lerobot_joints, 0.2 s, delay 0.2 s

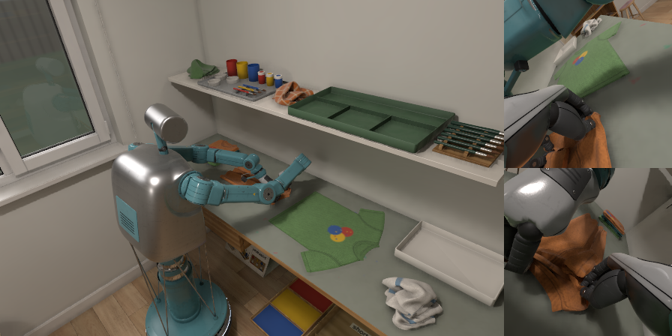R joints 69 15 -18 46 60 -95 -79, 624 -208 820, 0 0 -100, 7 100 0, 0, tips 16 46 121, 21 58 125, 3 57 124. L joints 83 -14 -84 55 74 -50 -7, 502 -219 821, 0 -1 -100, -27 96 -1, 0, tips 15 -46 121, 22 -56 125, 5 -55 125. Torso joints 227. Base. Camera -482 -1197 1875, 57 64 -52, 71 -70 -9
{"right_j1.pos": 68.9, "right_j2.pos": 15.1, "right_j3.pos": -17.9, "right_j4.pos": 46.1, "right_j5.pos": 60.3, "right_j6.pos": -95.2, "right_j7.pos": -78.7, "right_grip.pos": 0, "right_thumb_x.pos": 16.0, "right_thumb_y.pos": 45.8, "right_thumb_z.pos": 120.6, "right_index_x.pos": 20.8, "right_index_y.pos": 58.2, "right_index_z.pos": 124.8, "right_middle_x.pos": 3.2, "right_middle_y.pos": 57.1, "right_middle_z.pos": 124.3, "left_j1.pos": 82.7, "left_j2.pos": -14.3, "left_j3.pos": -84.4, "left_j4.pos": 54.9, "left_j5.pos": 73.9, "left_j6.pos": -50.3, "left_j7.pos": -7.0, "left_grip.pos": 0, "left_thumb_x.pos": 14.8, "left_thumb_y.pos": -46.2, "left_thumb_z.pos": 121.0, "left_index_x.pos": 22.2, "left_index_y.pos": -55.5, "left_index_z.pos": 125.0, "left_middle_x.pos": 4.6, "left_middle_y.pos": -55.1, "left_middle_z.pos": 124.6, "t1.pos": 226.6, "forward.pos": 0.0, "left.pos": 0.0, "turn_left.pos": 0.0}

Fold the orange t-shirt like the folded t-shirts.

{"right_j1.pos": 71.5, "right_j2.pos": 14.3, "right_j3.pos": -19.1, "right_j4.pos": 52.1, "right_j5.pos": 59.2, "right_j6.pos": -100.0, "right_j7.pos": -71.2, "right_grip.pos": 0, "right_thumb_x.pos": 20.8, "right_thumb_y.pos": 75.9, "right_thumb_z.pos": 103.7, "right_index_x.pos": 19.7, "right_index_y.pos": 32.8, "right_index_z.pos": 112.1, "right_middle_x.pos": 5.1, "right_middle_y.pos": 44.1, "right_middle_z.pos": 118.5, "left_j1.pos": 88.8, "left_j2.pos": -7.2, "left_j3.pos": -85.2, "left_j4.pos": 66.0, "left_j5.pos": 79.3, "left_j6.pos": -50.6, "left_j7.pos": -4.0, "left_grip.pos": 0, "left_thumb_x.pos": 20.4, "left_thumb_y.pos": -75.9, "left_thumb_z.pos": 103.3, "left_index_x.pos": 18.9, "left_index_y.pos": -30.3, "left_index_z.pos": 111.7, "left_middle_x.pos": 4.6, "left_middle_y.pos": -41.1, "left_middle_z.pos": 117.6, "t1.pos": 226.7, "forward.pos": -0.2, "left.pos": 0.0, "turn_left.pos": 0.0}
